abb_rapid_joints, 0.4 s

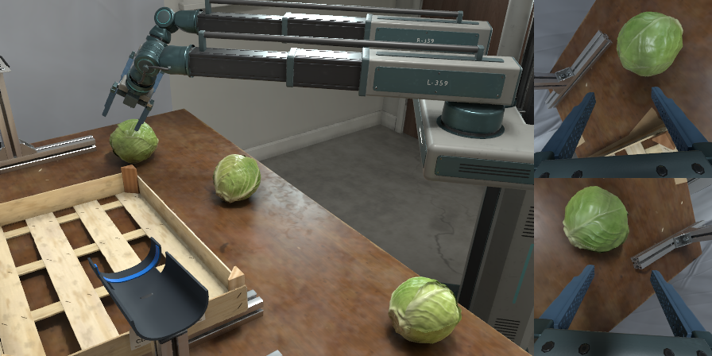R joints 1 212 236 31 -71 64, 981 -72 175, 34 48 -81, 85 21 48, 80. L joints 1 144 212 18 -59 92, 933 127 175, 52 -25 -81, -85 -21 -48, 80. Torso joints 641. Camera 309 1359 752, 15 -85 -50, -98 -19 1
T_ROB_R: MoveAbsJ [1.1,212.3,236.5,30.9,-70.7,63.9], vmax, fine, tool0;
T_ROB_R: g_MoveTo 80.0;
T_ROB_L: MoveAbsJ [1.3,144.1,211.8,18.2,-58.7,91.6], vmax, fine, tool0;
T_ROB_L: g_MoveTo 80.0;
Set_torso [640.7];

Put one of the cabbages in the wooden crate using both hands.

Set_torso [621.9];
